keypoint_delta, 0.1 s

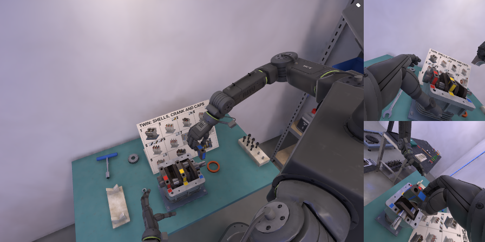R 41 640 474, -6 99 -10, -85 -11 -52, 14, tips 12 27 104, 16 54 105, 3 53 105, -11 53 101, -24 50 91. L -107 748 301, 51 36 78, 78 20 -59, 81, tips 12 25 95, 18 -104 95, 3 -104 96, -10 -104 93, -24 -101 75. Base. Camera 976, -3 72 70, 100 4 0

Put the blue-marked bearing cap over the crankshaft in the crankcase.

R485522492499499513522506530t501527487i500484494m500494498r501496499l500499500 L500500500t501501499i500500500m500499500l500500501
